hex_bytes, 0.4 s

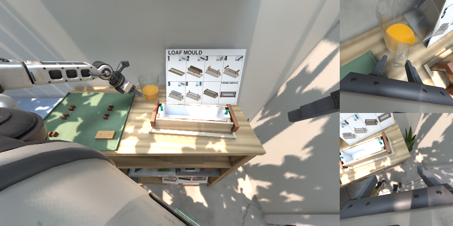R 298 162 129, 7 91 40, 99 0 -17, 110. L -185 393 513, 40 82 41, 71 0 -71, 50. Base. Head 30 48. Camera 481, 0 74 67, 100 0 0

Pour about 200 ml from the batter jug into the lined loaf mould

8008008008008008000007FA800814800800800E94800800800800800
